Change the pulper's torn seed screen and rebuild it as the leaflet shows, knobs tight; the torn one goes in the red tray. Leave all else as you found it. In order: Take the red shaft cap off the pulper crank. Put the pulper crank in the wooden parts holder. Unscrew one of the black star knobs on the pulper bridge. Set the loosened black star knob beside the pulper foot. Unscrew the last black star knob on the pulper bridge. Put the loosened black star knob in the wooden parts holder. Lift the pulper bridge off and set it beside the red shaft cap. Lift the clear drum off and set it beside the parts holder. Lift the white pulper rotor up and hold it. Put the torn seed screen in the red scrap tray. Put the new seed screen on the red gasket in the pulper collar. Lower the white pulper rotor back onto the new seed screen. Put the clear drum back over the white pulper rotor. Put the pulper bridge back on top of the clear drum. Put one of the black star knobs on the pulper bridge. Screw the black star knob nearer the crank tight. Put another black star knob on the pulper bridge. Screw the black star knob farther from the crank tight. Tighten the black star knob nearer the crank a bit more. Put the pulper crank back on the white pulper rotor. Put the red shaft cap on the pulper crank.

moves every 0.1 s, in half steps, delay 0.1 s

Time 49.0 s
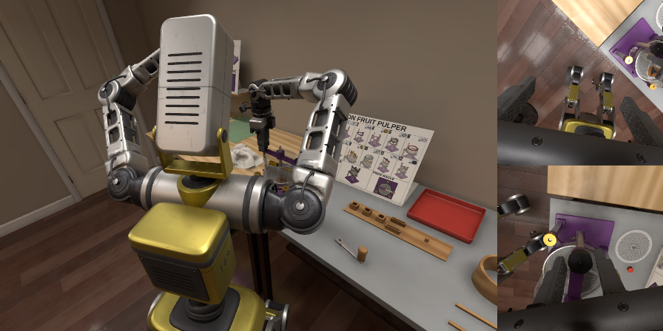C532 R498612455500600500544500590037e542547399 L451569451500600500595500469110e389548437

hold
hold
R500500500500492500500
R500500500500454500500
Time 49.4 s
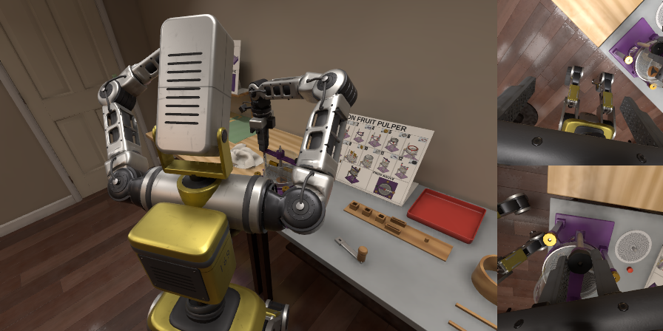C532 R498612455500600500543500590029e542547399 L451569451500600500595500469110e389548437

R501500498500412500500
R501500498500392500500
R500500500500388500500
R500500500500388500500e510520508
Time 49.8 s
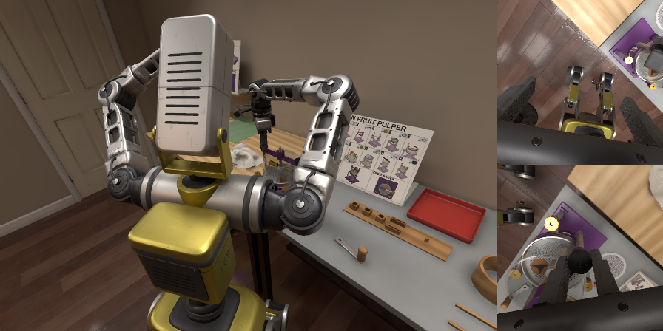C532 R498612455500600500491500600029e545551400 L451569451500600500595500469110e389548437

R501498498500388500500
R501498498498388499500
R501498498498388499500
R501498498500388500500
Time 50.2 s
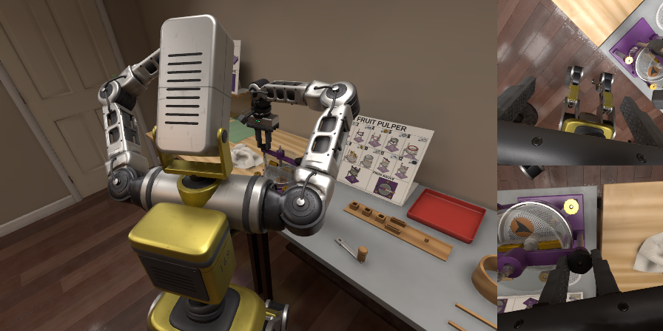C532 R498612455500600500415500552029e547555402 L451569451500600500595500469110e389548437

R501498498500388500500
R500500500500388500500
R500500500500388500500e502512505
R501498498500388500500
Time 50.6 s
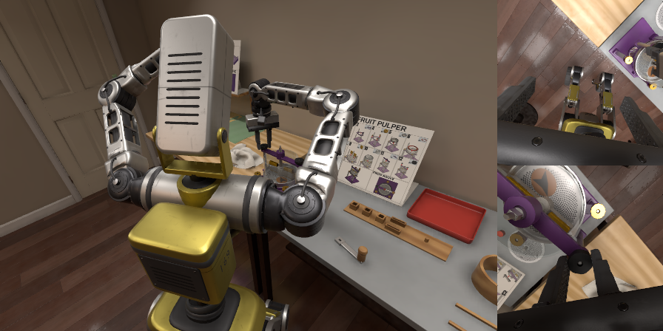C532 R498612455500600500402500482029e549561404 L451569451500600500595500469110e389548437

R501498498500388500500
R501498498500388500500
R500498500500386500500
R500498500500386500500
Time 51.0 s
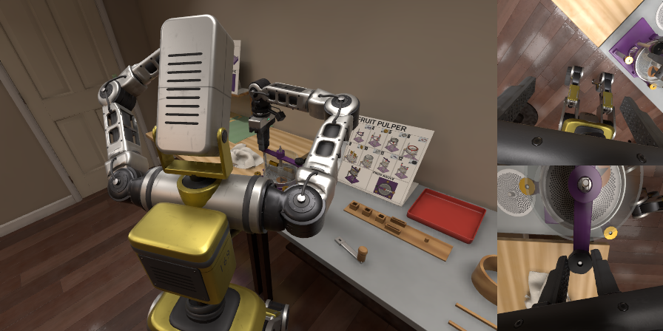C532 R498612455500600500457500410029e550564405 L451569451500600500595500469110e389548437

R500498500500388500500
R500498500500388500500
R500498500500388500500e501508503
R500498500500388500500
